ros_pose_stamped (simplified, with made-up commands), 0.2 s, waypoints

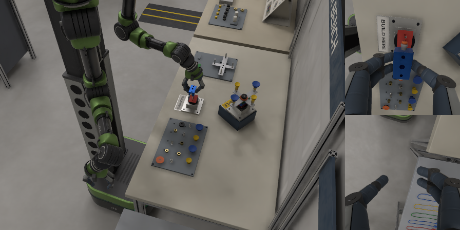R 196 -489 125, 0 0 -100, 94 33 0, 52, tips 0 -35 146, 12 34 146, -12 34 147. L 386 155 145, 0 0 -100, 100 8 0, 24, tips 0 21 145, 12 -21 146, -12 -21 146. Base. Camera 709 -1020 1374, -22 61 -76, 94 35 1
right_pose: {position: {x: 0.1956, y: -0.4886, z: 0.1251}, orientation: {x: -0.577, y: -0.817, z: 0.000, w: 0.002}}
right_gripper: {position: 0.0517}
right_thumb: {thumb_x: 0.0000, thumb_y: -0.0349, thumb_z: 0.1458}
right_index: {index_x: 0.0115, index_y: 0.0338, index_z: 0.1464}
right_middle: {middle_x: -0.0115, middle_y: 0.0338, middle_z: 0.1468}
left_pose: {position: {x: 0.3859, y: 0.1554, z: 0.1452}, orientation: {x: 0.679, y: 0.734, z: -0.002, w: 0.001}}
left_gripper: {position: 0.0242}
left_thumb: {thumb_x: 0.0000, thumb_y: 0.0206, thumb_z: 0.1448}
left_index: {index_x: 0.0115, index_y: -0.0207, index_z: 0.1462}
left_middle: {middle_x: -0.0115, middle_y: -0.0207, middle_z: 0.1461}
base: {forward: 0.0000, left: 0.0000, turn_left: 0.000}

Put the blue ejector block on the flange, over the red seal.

right_pose: {position: {x: 0.1959, y: -0.4889, z: 0.1249}, orientation: {x: -0.577, y: -0.817, z: 0.000, w: 0.002}}
right_gripper: {position: 0.0518}
right_thumb: {thumb_x: 0.0000, thumb_y: -0.0352, thumb_z: 0.1459}
right_index: {index_x: 0.0115, index_y: 0.0336, index_z: 0.1470}
right_middle: {middle_x: -0.0115, middle_y: 0.0338, middle_z: 0.1470}
left_pose: {position: {x: 0.3871, y: 0.1770, z: 0.1378}, orientation: {x: 0.677, y: 0.736, z: -0.002, w: 0.001}}
left_gripper: {position: 0.0091}
left_thumb: {thumb_x: 0.0000, thumb_y: 0.0022, thumb_z: 0.1382}
left_index: {index_x: 0.0115, index_y: -0.0040, index_z: 0.1403}
left_middle: {middle_x: -0.0115, middle_y: -0.0041, middle_z: 0.1402}
base: {forward: 0.0001, left: -0.0001, turn_left: 0.000}
